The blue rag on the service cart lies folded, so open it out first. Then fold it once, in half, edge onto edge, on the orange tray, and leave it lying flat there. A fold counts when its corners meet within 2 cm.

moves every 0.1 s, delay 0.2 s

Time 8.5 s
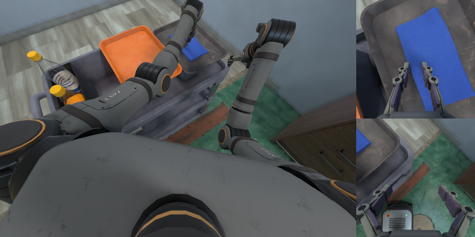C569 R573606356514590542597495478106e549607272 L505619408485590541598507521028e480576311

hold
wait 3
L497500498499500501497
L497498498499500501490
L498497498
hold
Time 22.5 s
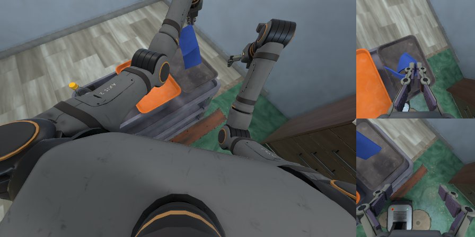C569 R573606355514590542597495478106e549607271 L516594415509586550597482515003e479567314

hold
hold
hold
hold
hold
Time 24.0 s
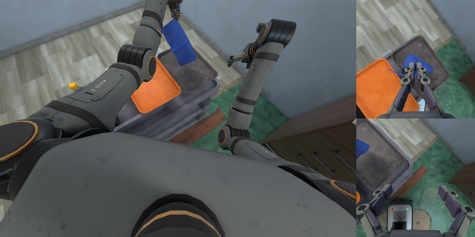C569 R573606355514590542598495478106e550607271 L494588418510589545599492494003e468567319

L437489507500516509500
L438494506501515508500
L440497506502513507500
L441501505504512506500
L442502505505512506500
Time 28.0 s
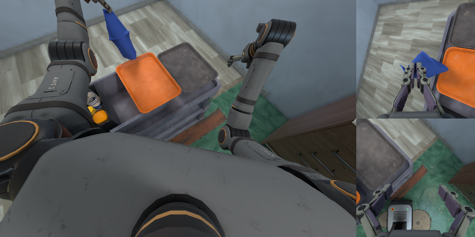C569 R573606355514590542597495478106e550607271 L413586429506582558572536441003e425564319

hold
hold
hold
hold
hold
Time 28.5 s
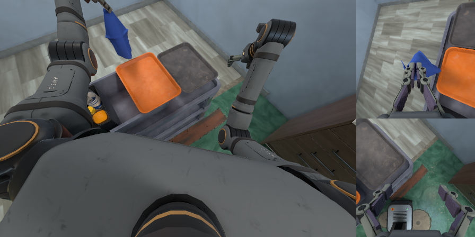C569 R573606355514590542597495478106e550607271 L413586429506582558572536441003e425564319

hold
hold
hold
hold
hold
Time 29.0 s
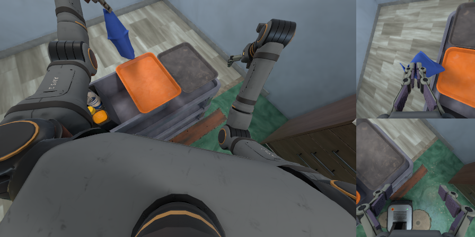C569 R573606355514590542597495478106e550607271 L413586429506582558572536441003e425564319

hold
hold
hold
hold
hold
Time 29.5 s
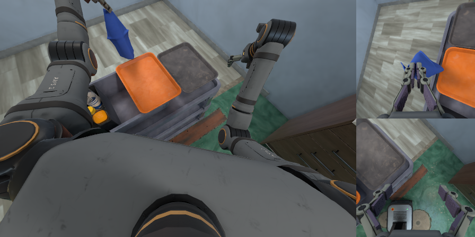C569 R573606355514590542597495478106e550607271 L413586429506582558572536441003e425564319

hold
hold
hold
hold
hold
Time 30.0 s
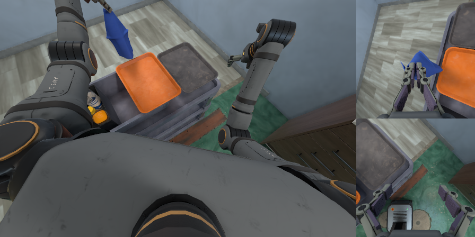C569 R573606355514590542597495478106e550607271 L413586429506582558572536441003e425564319

hold
hold
hold
hold
hold
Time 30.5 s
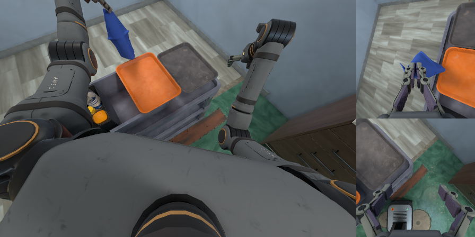C569 R573606355514590542597495478106e550607271 L413586429506582558572536441003e425564319

hold
hold
hold
hold
hold
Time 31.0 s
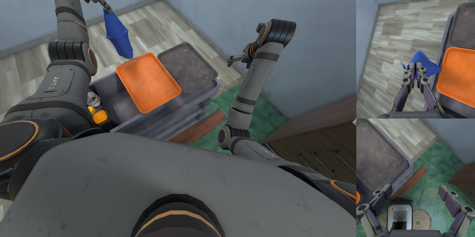C569 R573606355514590542597495478106e550607271 L413586429506582558572536441003e425564319

hold
hold
hold
hold
hold
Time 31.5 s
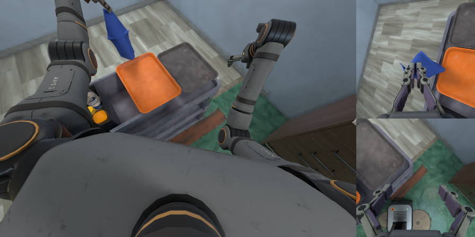C569 R573606355514590542597495478106e550607271 L413586429506582558572536441003e425564319

hold
hold
hold
hold
L498499502504500502500
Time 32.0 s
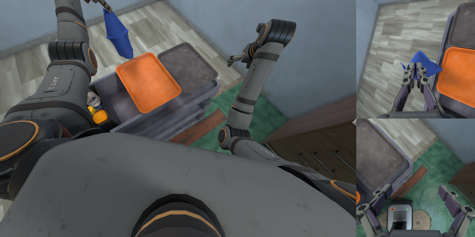C569 R573606355514590542597495478106e550607271 L413586429506582558572536441003e425564319

L494500508508501504500
L489503516512501508500
L485507521515500509500
L486518520515499510500
L490528515513499508500
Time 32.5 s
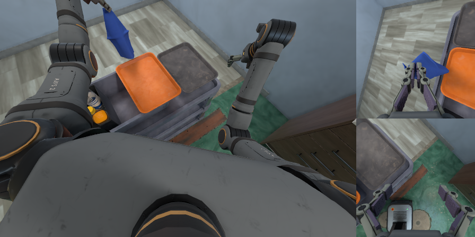C569 R573606355514590542597495478106e550607271 L412586431505579561571541442003e425566319

L497537505507500505500
L504541494500500501500
L512539482492500498500
L518534471485500495500
L524526463480500493500
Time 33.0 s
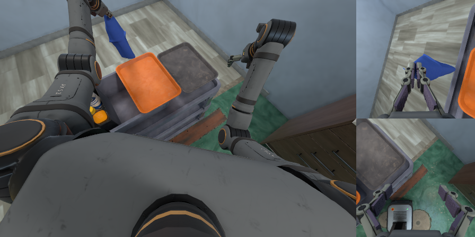C569 R573606355514590542597495478106e550607271 L408599437497568573566556450003e425573316

L528520458477500492500
L532516453476500492500
L534514449476500492500
L536513446479500492500
L537513444481500493500
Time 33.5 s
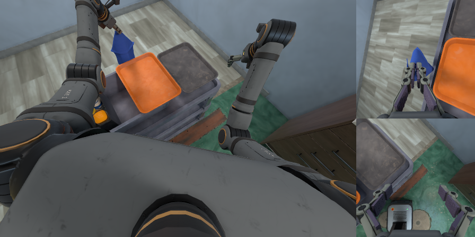C569 R573606355514590542597495478106e550607271 L416610426502583556569539439003e426579314

L537513444484500494500
L537512444487501495500
L536512444489501495500
L536513444491501496500
L536516445492500497500
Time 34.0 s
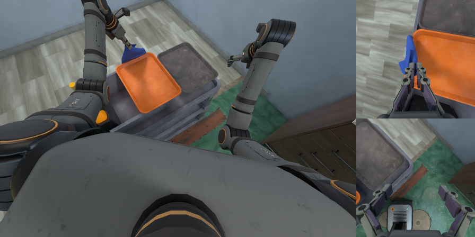C569 R573606355514590542597495478106e550607271 L432617401511594531572514432003e425590307

L536518446494500498500
L535521447495500498500
L534523448496500498500
L533526450496500498500
L532528451
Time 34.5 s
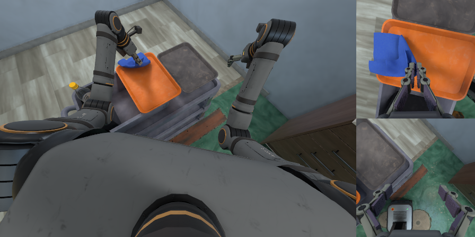C569 R573606355514590542597495478106e550607271 L446623381514596523573506431003e425603293

L530531454497501499500
L528533457
L524535463498500499500
L520534469
L514529478
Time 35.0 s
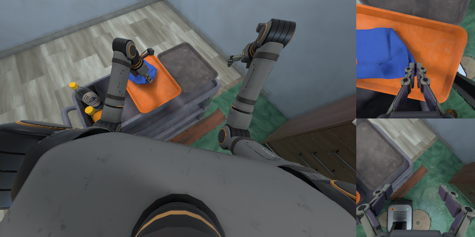C569 R573606356514590542597495478106e550607271 L459635361516597519572502431003e431614277

L508521486499500500500
L504512493
hold
hold
hold
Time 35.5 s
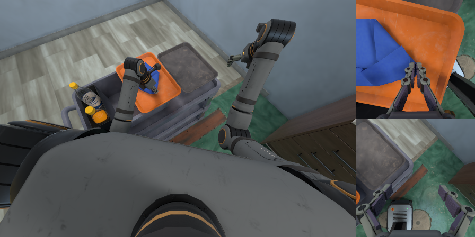C569 R573606356514590542597495478106e550607272 L466648351516597518573500431003e437619266

hold
hold
hold
L499500500
hold
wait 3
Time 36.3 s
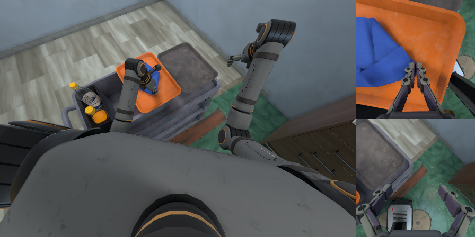C569 R573606356514590542597495478106e550607271 L465649351516597517573500431003e437619266

L501499498500500500514
L502499496500500500519
L504499492
L506499489
L510498485
L512496482
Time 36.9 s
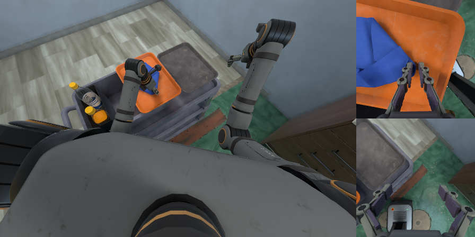C569 R573606356514590542597495478106e550607271 L466649350516597517573500431021e437619265

L513491480
L512486481501501500500
L508481487502506503500
L503478494504511507506
L498474504506515510500
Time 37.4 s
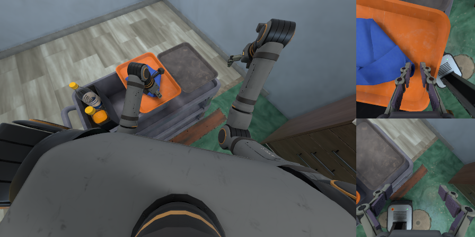C569 R573606356514590542597495478106e550607271 L470646344516597518572500431022e444620259

L492473514507515510500
L483476527506512507500
L473480538504507503500
L467483546501503500500
L465485549498501498500
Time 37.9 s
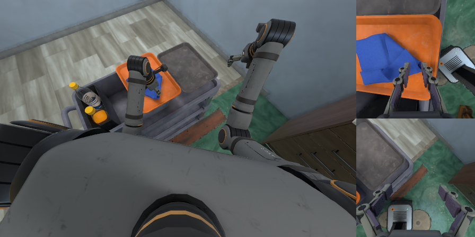C569 R573606356514590542598495478106e549607272 L469637346509597523558514420028e448620263

L466486550496500499500
L468486548496500500500
L473487541497500500500
L479489531498500500500
L487493518
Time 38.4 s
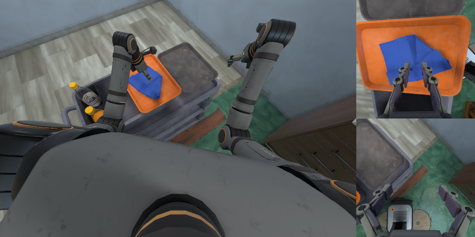C569 R573606356514590542597495478106e550607271 L457631364510597521556512418028e432611284

hold
hold
L500499499
hold
hold
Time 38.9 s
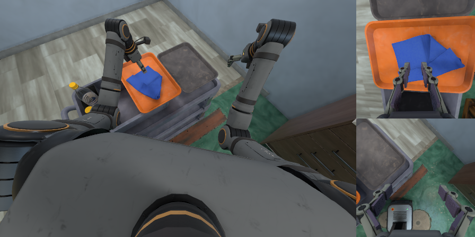C569 R573606355514590542597495478106e550607271 L450628375510598518555509417028e429606292

L500503507499500500500
L499508517498500499500
L498514532497501498500
L498519542496501497500
L497522549496501496500
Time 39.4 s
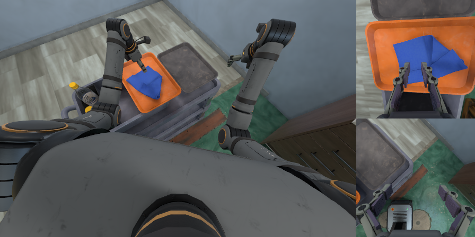C569 R573606356514590542597495478106e550607271 L450629378510598517556508417028e430605294

L497524548497501497500
L498530536498501498500
L499534522
L500531509
L500522503
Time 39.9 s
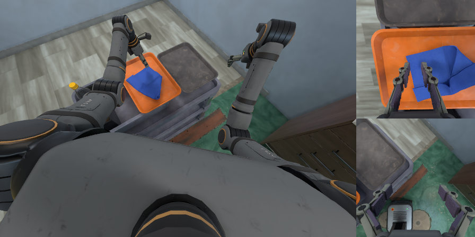C569 R573606355514590542597495478106e550607271 L448641397516598509554499416028e438592309

L500514500
L500509499
hold
hold
hold
